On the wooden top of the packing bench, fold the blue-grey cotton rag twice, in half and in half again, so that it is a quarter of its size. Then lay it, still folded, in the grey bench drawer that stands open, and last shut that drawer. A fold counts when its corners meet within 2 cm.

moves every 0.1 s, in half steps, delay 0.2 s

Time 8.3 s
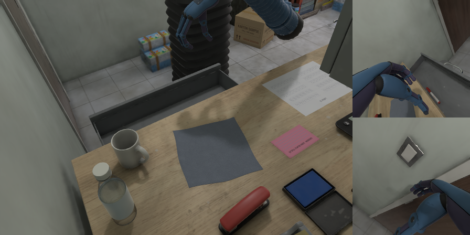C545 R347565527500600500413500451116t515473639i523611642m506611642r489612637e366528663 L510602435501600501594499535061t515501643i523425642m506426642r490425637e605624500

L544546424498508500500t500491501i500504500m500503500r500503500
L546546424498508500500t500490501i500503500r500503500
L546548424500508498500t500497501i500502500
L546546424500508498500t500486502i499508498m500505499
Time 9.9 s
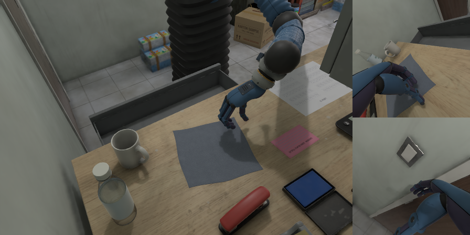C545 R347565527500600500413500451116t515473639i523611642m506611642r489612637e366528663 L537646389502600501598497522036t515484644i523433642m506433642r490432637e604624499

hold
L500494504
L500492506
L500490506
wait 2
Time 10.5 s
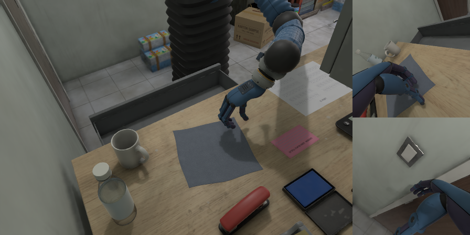C545 R347565527500600500413500451116t515473639i523611642m506611642r489612637e366528663 L536646389503600500598497522036t515484644i523433642m506433642r490432637e604624499

hold
L494508502500502500500
L490522503
L490524503
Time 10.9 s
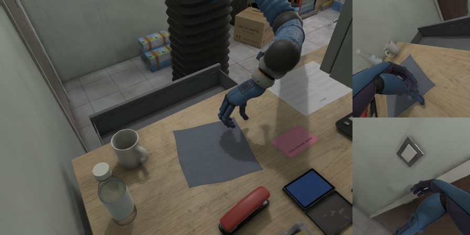C545 R347565527500600500413500451116t515473639i523611642m506611642r489612637e366528663 L536646389503600500598497522036t515484644i523433642m506433642r490432637e604624499

L496518502
L500514504
L500514504
hold
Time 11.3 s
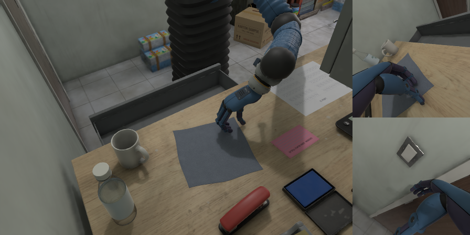C545 R347565527500600500413500451116t515473639i523611642m506611642r489612637e366528663 L535651389503600501598497521036t515484644i523433642m506433642r490432637e603625500

L500500504i500499501
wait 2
Lt500496500i500502500m500503500r500503500
Lt500495500i500504500m500504500r500505500
Lt500495500m500504500r500505500
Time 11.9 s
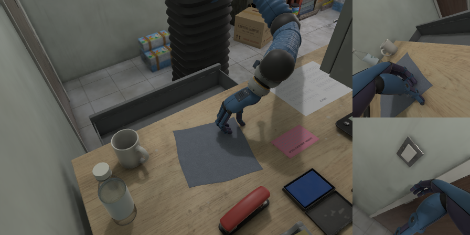C545 R347565527500600500413500451116t515473639i523611642m506611642r489612637e366528663 L535652389502600500598498521036t515485644i523434642m506433642r490432637e603626500

Lt500495500i500504500m500504500r500505500
Lt500495500i500503501m500504501r500505500
Lt500495500i500503501m500504501r500505500
Lt500495500i500504501m500505500r500505500
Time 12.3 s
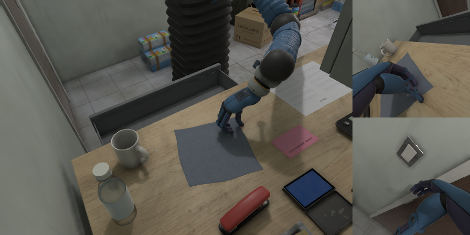C545 R347565527500600500413500451116t515473639i523611642m506611642r489612637e366528663 L534652389502600500598498521027t515480644i523438642m506438642r490438637e603626500

Lt500495500i500505500m500505500r500505500
Lt500495500i500505500m500505500r500505500
Lt500495500i500505500m500505500r500505500
Lt500495500i501504500m500505500r500505500
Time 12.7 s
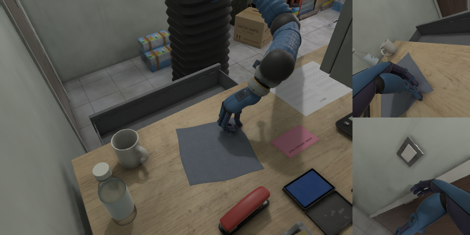C545 R347565527500600500413500451116t515473639i523611642m506611642r489612637e366528663 L534652389502600500598498521016t515475644i523444642m506444642r490445637e603626500

Li501504500m500505500r500505500
Lt500496499i500504500m500505500r500505500
Lt500496499i500504500m500505500r500505500
Lt500495500i500504501m500505500r500505500
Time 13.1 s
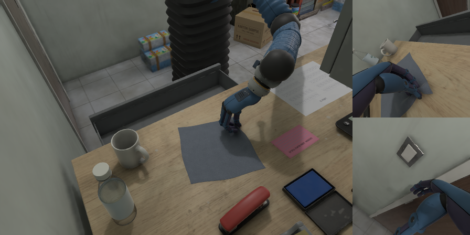C545 R347565527500600500413500451116t515473639i523611642m506611642r489612637e366528663 L535653389502600500598497521006t515471644i523450642m506450642r490451638e603626500

Lt500495499i500504500m500505500r500504500
Lt500499500i500505500m500505500
Lt501491500i499504498m500503498
Lt502474497i496512494m500507496
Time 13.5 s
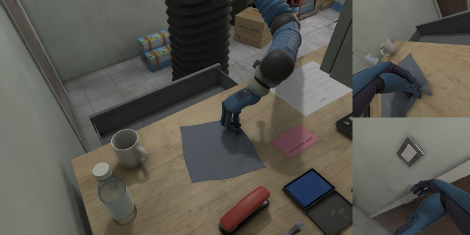C545 R347565527500600500413500451116t515473639i523611642m506611642r489612637e366528663 L534652389502600500598498521000t515469644i523454643m506454643r490457638e603626500

Lt503457491i494518489m499510493
Lt504453489i494521487m499512492
Li494521488
hold
Lm499513493
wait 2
